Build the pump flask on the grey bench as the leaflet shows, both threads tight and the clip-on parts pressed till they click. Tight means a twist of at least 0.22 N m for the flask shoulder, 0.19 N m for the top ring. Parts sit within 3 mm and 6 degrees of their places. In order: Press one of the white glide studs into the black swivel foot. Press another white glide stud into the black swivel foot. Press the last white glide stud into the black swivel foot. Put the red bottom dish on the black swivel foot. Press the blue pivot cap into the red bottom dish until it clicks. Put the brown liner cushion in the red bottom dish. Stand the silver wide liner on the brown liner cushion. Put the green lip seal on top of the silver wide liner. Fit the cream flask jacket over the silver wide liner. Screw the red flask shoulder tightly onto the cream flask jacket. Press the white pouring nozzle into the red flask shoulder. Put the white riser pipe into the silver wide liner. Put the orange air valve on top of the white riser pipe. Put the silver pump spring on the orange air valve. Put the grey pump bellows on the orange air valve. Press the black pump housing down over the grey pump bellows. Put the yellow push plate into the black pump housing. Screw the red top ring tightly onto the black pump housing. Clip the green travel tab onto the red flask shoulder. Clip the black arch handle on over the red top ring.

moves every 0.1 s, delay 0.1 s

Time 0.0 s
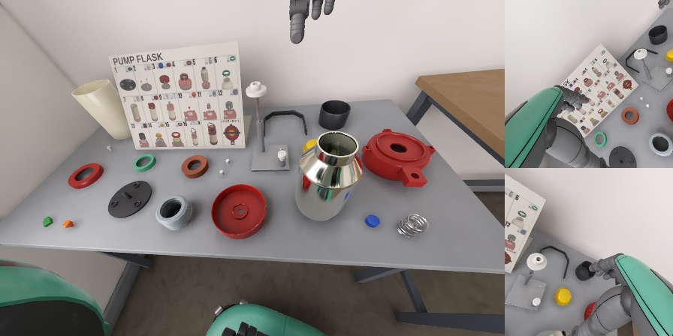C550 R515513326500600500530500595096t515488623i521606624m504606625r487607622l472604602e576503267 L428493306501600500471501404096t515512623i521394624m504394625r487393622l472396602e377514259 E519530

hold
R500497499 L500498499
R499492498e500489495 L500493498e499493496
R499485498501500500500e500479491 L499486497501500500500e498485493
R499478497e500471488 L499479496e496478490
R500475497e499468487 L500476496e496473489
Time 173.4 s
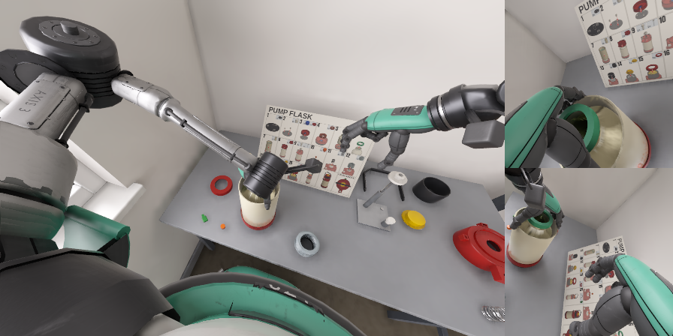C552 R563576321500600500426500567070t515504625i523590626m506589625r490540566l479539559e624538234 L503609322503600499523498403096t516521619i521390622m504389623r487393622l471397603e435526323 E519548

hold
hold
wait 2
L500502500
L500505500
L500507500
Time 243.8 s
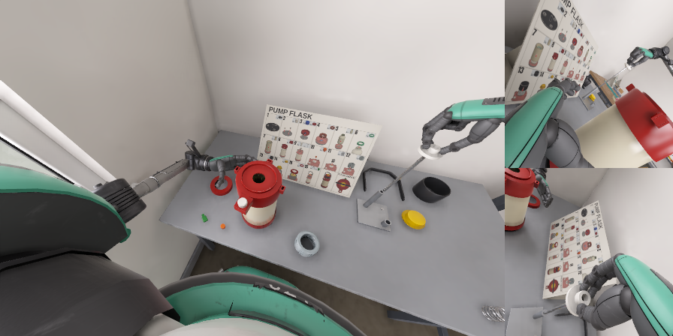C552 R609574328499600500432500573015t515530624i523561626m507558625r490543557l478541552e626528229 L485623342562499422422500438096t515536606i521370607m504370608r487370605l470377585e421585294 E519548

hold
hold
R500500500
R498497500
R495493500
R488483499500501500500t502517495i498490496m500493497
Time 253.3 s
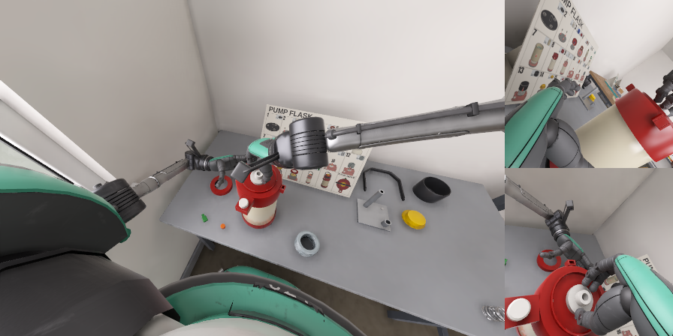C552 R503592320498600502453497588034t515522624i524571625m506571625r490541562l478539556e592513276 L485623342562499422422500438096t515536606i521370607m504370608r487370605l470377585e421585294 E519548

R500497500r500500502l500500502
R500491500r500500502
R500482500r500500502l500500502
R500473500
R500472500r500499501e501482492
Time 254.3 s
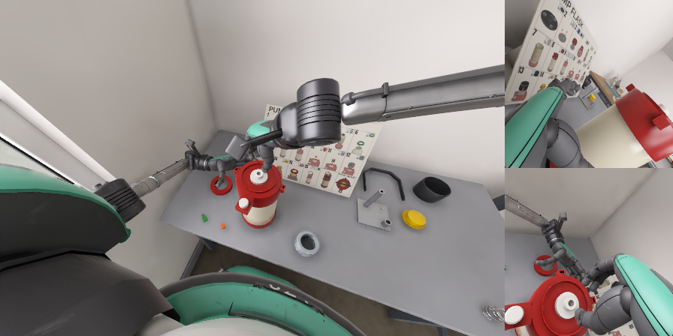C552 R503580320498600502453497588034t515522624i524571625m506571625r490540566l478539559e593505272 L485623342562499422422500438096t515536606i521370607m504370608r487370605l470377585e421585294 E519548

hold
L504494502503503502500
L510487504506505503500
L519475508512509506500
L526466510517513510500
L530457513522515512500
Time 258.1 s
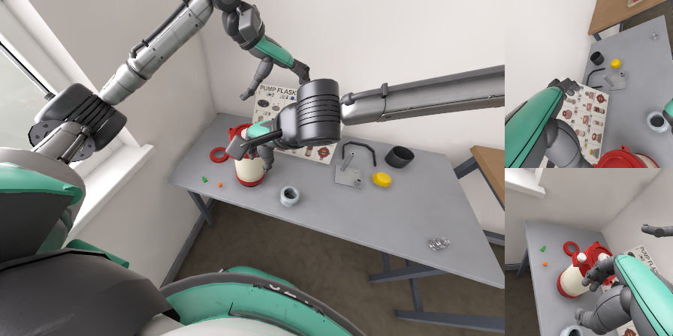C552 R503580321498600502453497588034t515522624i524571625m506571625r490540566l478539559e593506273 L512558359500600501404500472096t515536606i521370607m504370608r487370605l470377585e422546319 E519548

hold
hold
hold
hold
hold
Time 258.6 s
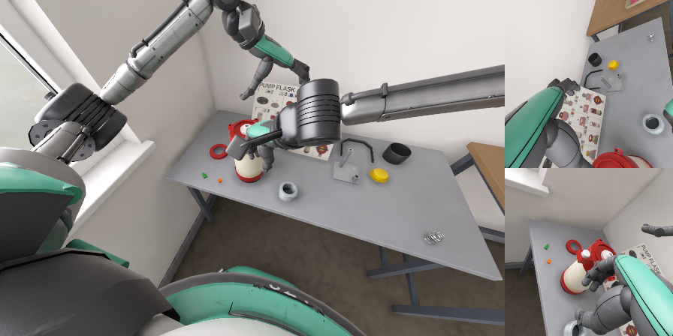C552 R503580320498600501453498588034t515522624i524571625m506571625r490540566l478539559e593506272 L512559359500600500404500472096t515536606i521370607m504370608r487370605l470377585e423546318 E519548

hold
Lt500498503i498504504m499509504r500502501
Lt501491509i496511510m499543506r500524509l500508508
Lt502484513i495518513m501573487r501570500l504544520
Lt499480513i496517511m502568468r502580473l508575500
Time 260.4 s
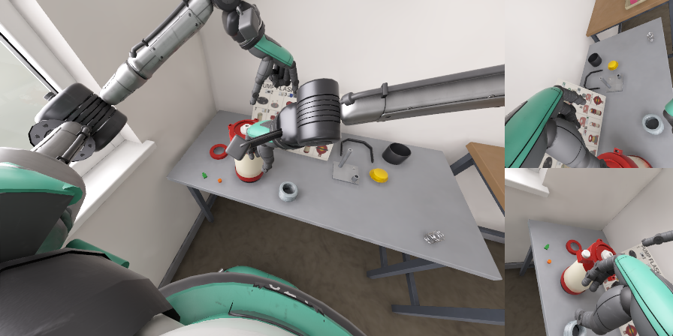C552 R503580320498600502453498588034t515522624i524571625m506571625r490540566l478539559e593506272 L512558359500600500404500472072t515512623i515395624m506457574r490460566l478461560e422546319 E519548

L473511501500501500500t500491502i500509502r500500499
L462516501t500496501i500505501
L453520501500502500500t500496500i500505500
L449522501t499494500i499506500
L447522502499502500500t499490500i499510500
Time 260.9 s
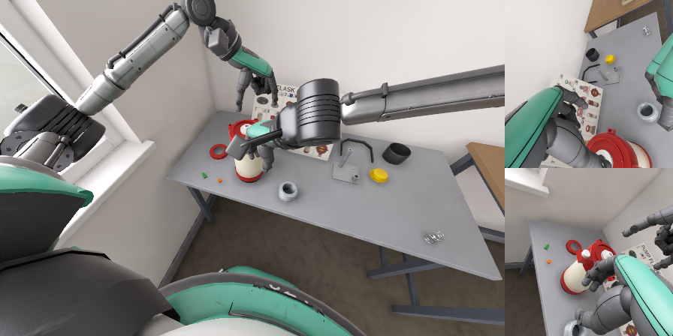C552 R503580320498600502453497588034t515522624i524571625m506571625r490540566l478539559e593506272 L496566359500600501404500474057t516503625i515406626m506457574r490460566l478461560e406548309 E519548

L447523502499502500500t500490500i500511500
L449526501499502500500t500491499i500510499
L452530501499502500500t500491500i500510500
L457536501t500490500i500510500
L464543501500502501500t500490500i500505500r500500501e482490479
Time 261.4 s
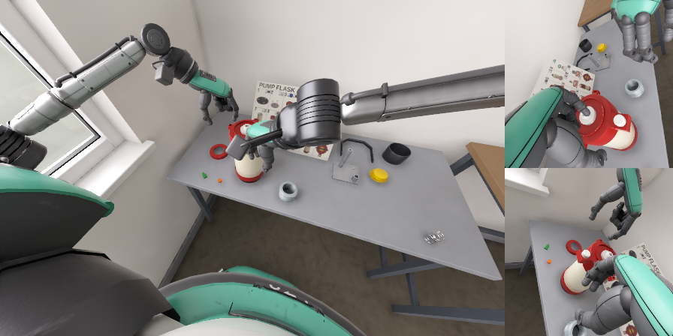C552 R503580320498600502453497588034t515522624i524571625m506571625r490540566l478539559e593506272 L473577359501600500403501476036t515489624i515421625m506457574r490460566l478461560e393546297 E519548

L473549500t500501500i500502500
L482553500500501500500t500497499i501508499m500500499r500500499l500500499
L491556500t500497500i500502500m499500500r500500499l501500500
L497557500i500503500
L500558499t500492499i500505499m500500498r500500498l500499498
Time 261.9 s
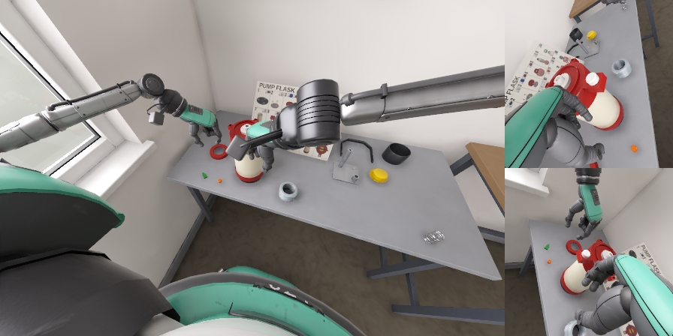C552 R503580320498600502453498588034t515522624i524571625m506571625r490540566l478539559e593506272 L460604360500600500402500478022t515480624i515430625m506457574r490460565l479461559e388548291 E519548

L500558499500499500500t500499500i500498500m500500501r500500501l500500501
L500557500l500500501
L501556500
L501553499e512522504
L501548499e512520504
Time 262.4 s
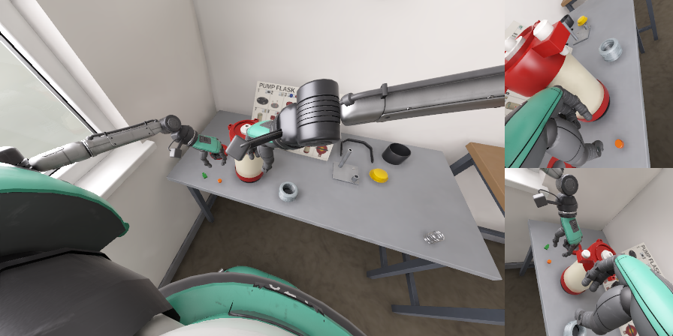C552 R503580320498600502453497588034t515522624i524571625m506571625r490540566l478539559e593506272 L460631360500600499403500478021t515478624i515428625m506457575r490460566l479461560e392557292 E519548

L500535500
L500522500
L500509500
hold
L500500500
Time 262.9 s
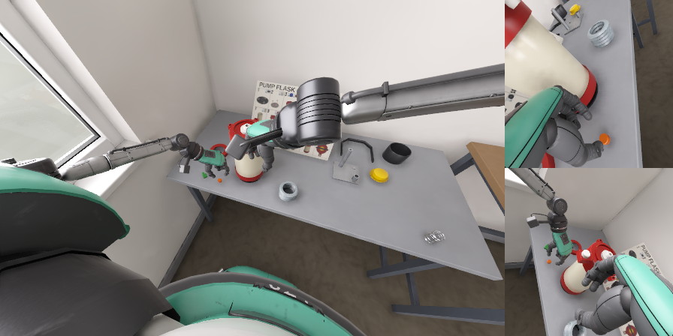C552 R503580320498600502453498588034t515522624i524571625m506571625r490540566l478539559e593505272 L459646360500600500403499478022t515479624i515428625m506457575r490460566l479461560e396564292 E519548

L500500500
hold
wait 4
L498504501500500499500
L495509502t500499500i500502500
L495517502t500495499i500504499m500500499r500500499l500500499
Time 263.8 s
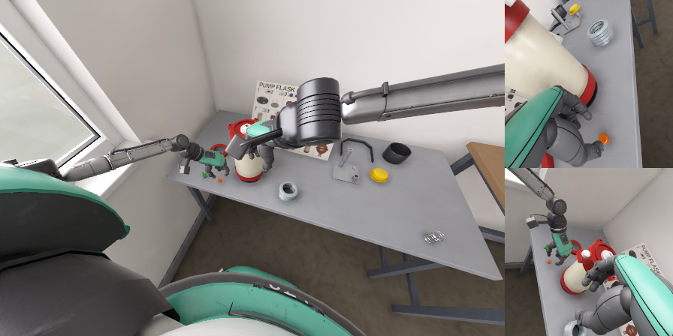C552 R503580320498600502453498588034t515522624i524571625m506571625r490540566l478539559e593505272 L459648360500600500403500478021t515479624i515428625m506457575r490460566l479461560e397565292 E519548

L496521502t500498500i500502500r500500499l501500500
L498521500t500497500i500502500
L499515500t500494499i500505499m500500498r500500498l500500498
L500508500t500499500i500501500m500500501r500500501l499500500
L500503500500500500500t500502500i499499500r500500501l500500501
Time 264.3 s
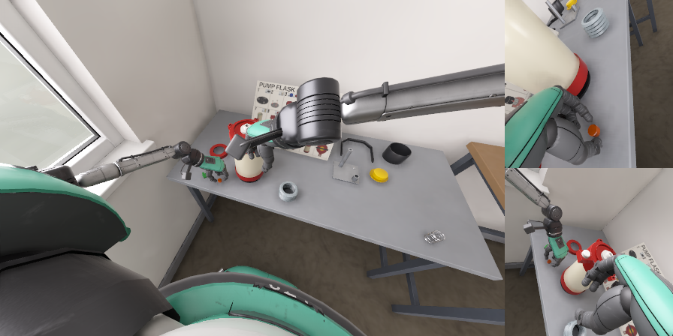C552 R503580320498600502453498588034t515522624i524571625m506571625r490540566l478539559e593505272 L458656360500600500402500478013t515472624i516433625m506457573r490460565l479461558e400569292 E519548

hold
Lt500499500i500501500
Lt500496500i500503500
hold
Lt500496500i500503500
Lt500497500i500504500
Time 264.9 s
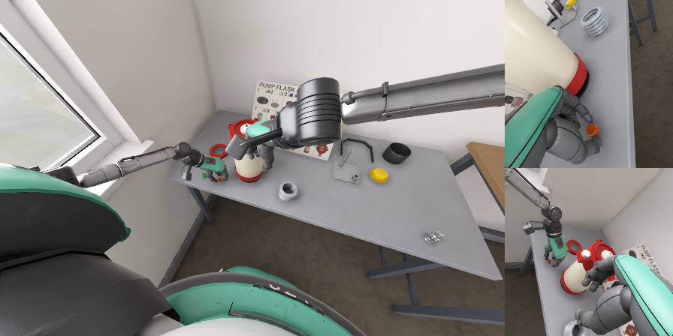C552 R503580320498600502453498588034t515522624i524571625m506571625r490540566l478539559e593505272 L458657360500600500402500478012t515472624i515433625m506457574r490460566l479461560e400569293 E519548

Lt500497500
Lt500497500i500504500
Lt500497500i500504500
Lt500497500i500504500
Lt500499500i500502500
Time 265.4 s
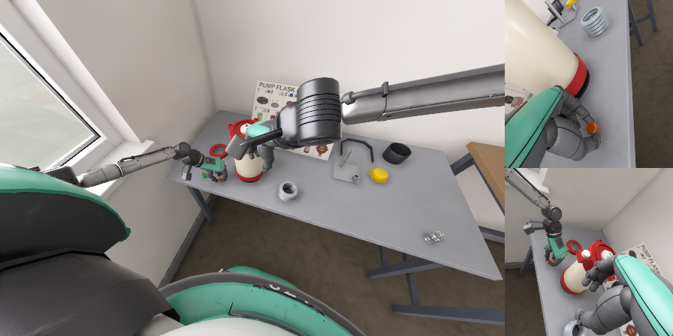C552 R503580320498600502453498588034t515522624i524571625m506571625r490540566l478539559e593505272 L458657360500600500402500478006t515468624i515437626m506457574r490460566l479461560e400569293 E519548

Lt500495498i501505498m500500498r500500498l500500498
Lt500492497i501507497m500500497r500500497l501500497
Lm500500497r500500497
Lt501492498i501508498m500500497r500500497l501499497
Lm500500497r500500497
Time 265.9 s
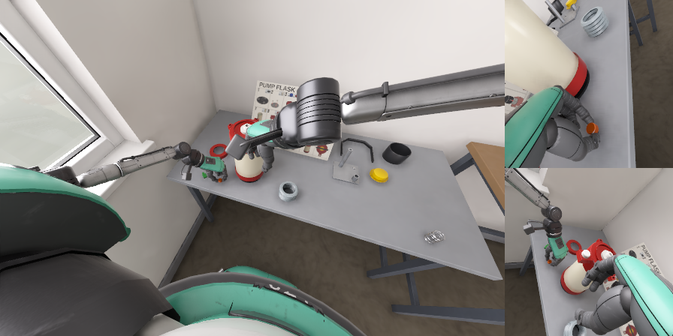C552 R503580320498600502453498588034t515522624i524571625m506571625r490540566l478539559e593505272 L458657360500600500402500478004t515467624i516438625m506457572r490460563l479461557e400569293 E519548

Lm500500497r500500497l500500498
Lm500500497r500500497l500500498
hold
L500496500i501507498m500500497r500499497l500499498
L500490500
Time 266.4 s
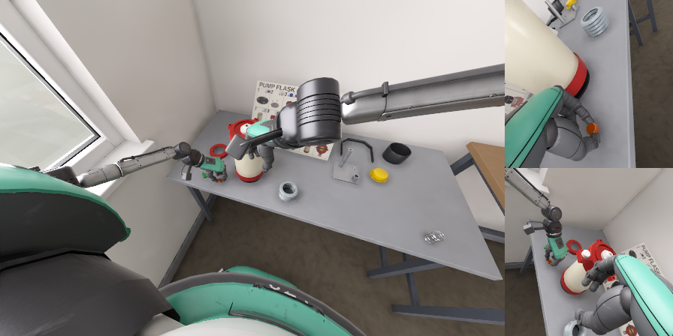C552 R503580320498600502453498588034t515522624i524571625m506571625r490540566l478539559e593505272 L458656360500600500402500478004t515467624i516439625m506456567r490460558l479460553e400569293 E519548

L500485500m500500497l500499498
L499484500
L500487500m500499498r500499499l500499499
hold
L500498500
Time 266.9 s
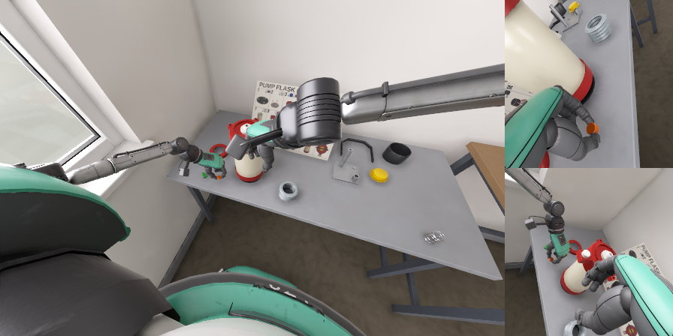C552 R503580320498600502453498588034t515522624i524571625m506571625r490540566l478539559e593505272 L458650360500600500402500478005t515467624i516439625m506456563r490458556l478458551e398566292 E519548

Lr499498499
hold
L500499500
L500494500
L500486500500499500500
L500473500500498500500
L500461500500498500500
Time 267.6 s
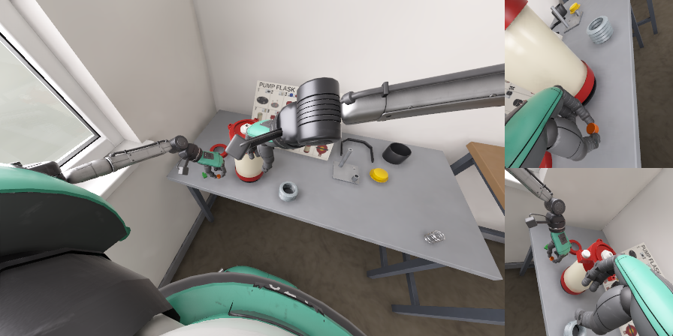C552 R503580320498600502453498588034t515522624i524571625m506571625r490540566l478539559e593505272 L458647360500600500403500477005t515467624i516439625m506455563r490457556l478458551e396563292 E519548

L499451500500497500500
L499447500500496500500e484470496
L499445500500496500500e486469497
L500444500499496500500
L500445499499497500500
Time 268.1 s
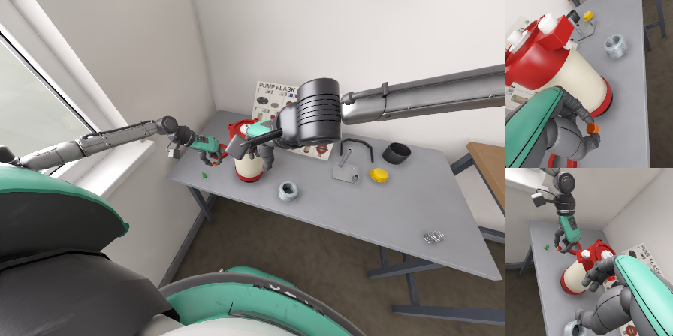C552 R503580320498600502453498588034t515522624i524571625m506571625r490540566l478539559e593506272 L457622361500600501404501471005t515467624i516439625m506455563r490457556l478458551e388549290 E519548

L500445500499497500500
L501445501500496500500
L504445502500495500500
L513448504500495500500
L522452507499495500500
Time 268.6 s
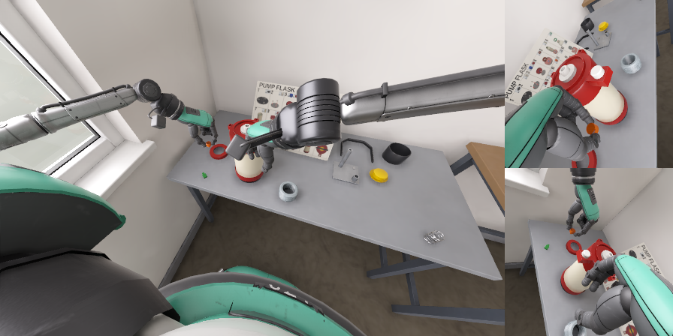C552 R503580320498600502453498588034t515522624i524571625m506571625r490540566l478539559e593506272 L459595361501600500407501464005t515467624i516439625m506455563r490457556l478458551e386541288 E519548

L535464511499495499500
L544476514500495500500
L551489515500496500500
L552496516500496500500
L549501514500496500500
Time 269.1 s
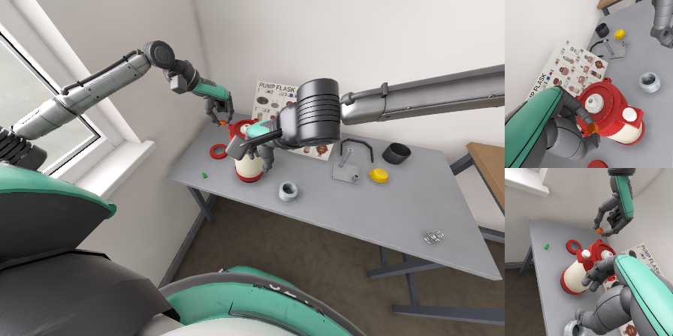C552 R503580320498600502453498588034t515522624i524571625m506571625r490540566l478539559e593506272 L476581366501600499409501457005t515467624i516439625m506455563r490457556l478458551e396549300 E519548

L542504512501497500500t502492498
L527509507
L511512503501499499500e506502503
L501509501
L499503500
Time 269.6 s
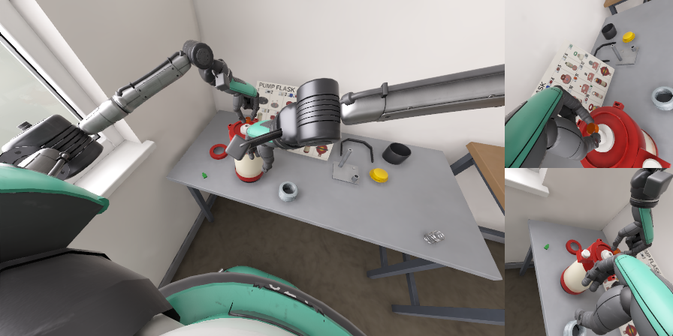C552 R503580320498600502453498588034t515522624i524571625m506571625r490540566l478539559e593506272 L493585372502600499411501454005t516467624i516439625m506455563r490457556l478458551e408554309 E519548

hold
hold
hold
L498503503
L496505505500500501500
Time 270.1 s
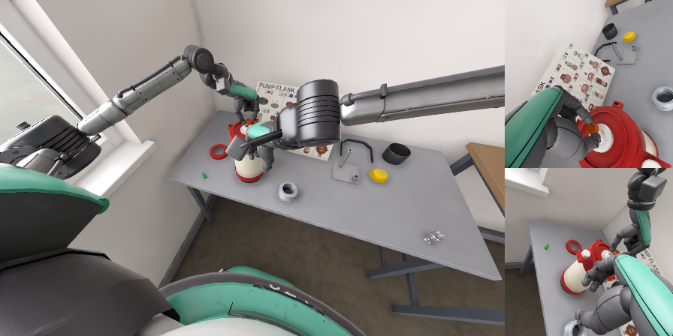C552 R503580320498600502453498588034t515522624i524571625m506571625r490540566l478539559e593506272 L493585372502600500411502454005t516467624i516439625m506455563r490457556l478458551e408554309 E519548

L496508504499500501500
L498509502
L499510501
L500508500
hold
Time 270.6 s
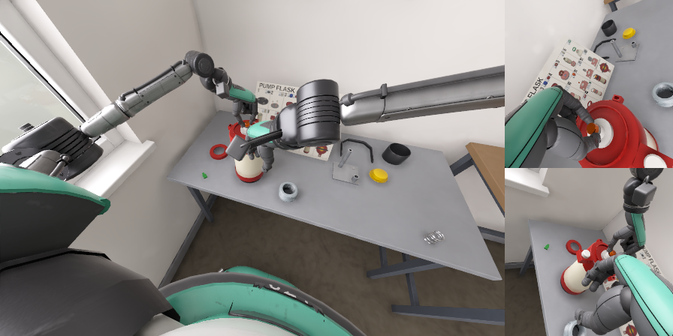C552 R503580320498600502453498588034t515522624i524571625m506571625r490540566l478539559e593506272 L491589373501600499411500454005t516467624i516439625m506455563r490457556l478458551e408555308 E519548

hold
L500500500
hold
hold
hold
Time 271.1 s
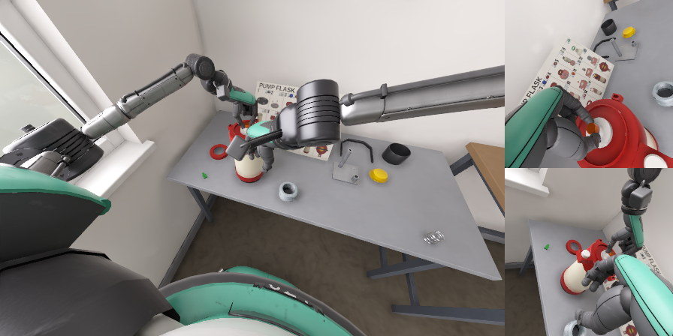C552 R503580320498600502453498588034t515522624i524571625m506571625r490540566l478539559e593506272 L491590373501600499411501454005t516467624i516439625m506455563r490457556l478458551e408556308 E519548

Lt500496499i500504499
Lt500499500i500501500
Lt500501500i500499500
Lt500502500i500498500
Lt500502500i500498500
Lt500503500i500497500
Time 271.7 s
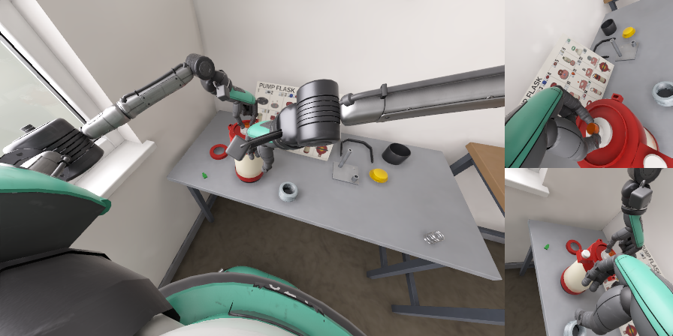C552 R503580320498600502453498588034t515522624i524571625m506571625r490540566l478539559e593506272 L491590373501600499411501454008t516469624i515436625m506455563r490457556l478458551e408556308 E519548

Lt500505500i500495500m500500503r500502504l501502502
L500500500t500505500m500500505l500501503
Lm500500506r500502507l500502506
Lr500500504l500500504
Lr500500504
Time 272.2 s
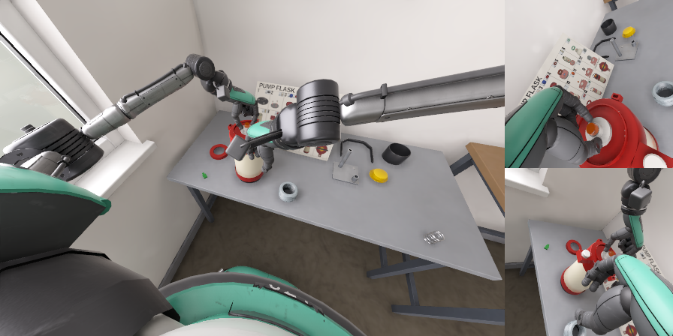C552 R503580320498600502453498588034t515522624i524571625m506571625r490540566l478539559e593506272 L491591373501600499411500454016t516474624i515431625m506456569r490459562l478460556e408556308 E519548

Lm500500502l501500502
L500496499m500500502r500500502
L500491499t499501500m500500502
L500483500m500500502r500501501l500500501
L500474500m500500502r500501501
